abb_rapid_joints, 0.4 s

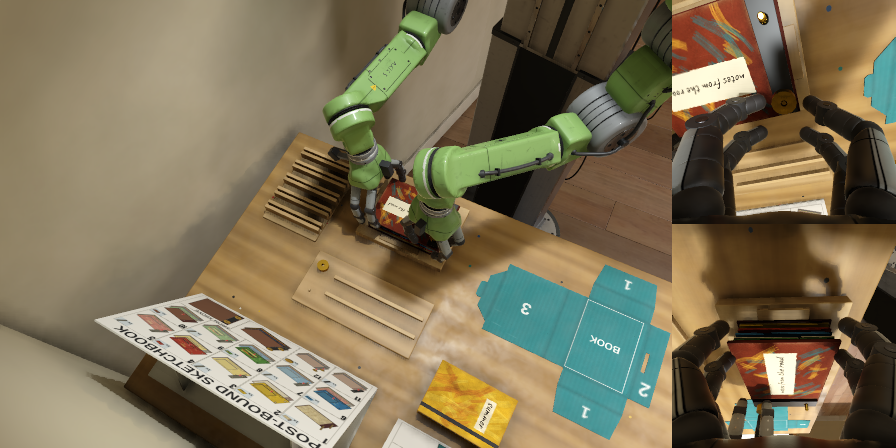R joints -7 -34 51 77 154 117 -44, 363 -104 50, -5 24 -97, -98 -22 0, 107, tips 18 -61 147, 18 61 146, -18 63 146, -18 -62 146. L joints -27 -16 33 87 132 131 66, 386 41 71, 0 0 -100, 6 100 0, 35, tips 19 26 146, 18 -26 146, -18 -25 146, -18 25 146. Torso joints 839. Base. Camera 779 252 1014, -28 -36 -89, -66 75 -9
T_ROB_R: MoveAbsJ [-6.7,-34.1,51.4,76.9,154.5,117.4,-44.2], vmax, fine, tool0;
T_ROB_R: g_MoveTo 106.7;
T_ROB_R: Set_thumb [18.4,-61.4,146.7];
T_ROB_R: Set_index [18.4,61.3,146.5];
T_ROB_R: Set_middle [-18.4,62.6,146.4];
T_ROB_R: Set_ring [-18.4,-62.0,146.2];
T_ROB_L: MoveAbsJ [-27.1,-15.5,32.6,86.7,132.3,131.0,66.1], vmax, fine, tool0;
T_ROB_L: g_MoveTo 35.3;
T_ROB_L: Set_thumb [18.5,25.6,146.4];
T_ROB_L: Set_index [18.4,-25.7,146.4];
T_ROB_L: Set_middle [-18.4,-25.1,146.2];
T_ROB_L: Set_ring [-18.4,25.4,146.3];
Set_torso [839.0];
Set_base [0.0,0.0,0.0];

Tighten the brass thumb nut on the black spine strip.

T_ROB_R: g_MoveTo 107.1;
T_ROB_R: Set_thumb [18.4,-61.2,146.2];
T_ROB_R: Set_index [18.4,61.2,146.0];
T_ROB_R: Set_middle [-18.4,61.0,146.5];
T_ROB_R: Set_ring [-18.4,-60.2,147.0];
T_ROB_L: MoveAbsJ [-25.8,-14.8,28.8,91.0,130.9,133.0,97.8], vmax, fine, tool0;
T_ROB_L: Set_thumb [18.5,25.8,146.2];
T_ROB_L: Set_index [18.4,-25.2,146.3];
T_ROB_L: Set_middle [-18.4,-24.4,146.2];
T_ROB_L: Set_ring [-18.4,25.5,146.3];
Set_base [0.1,-0.1,0.0];
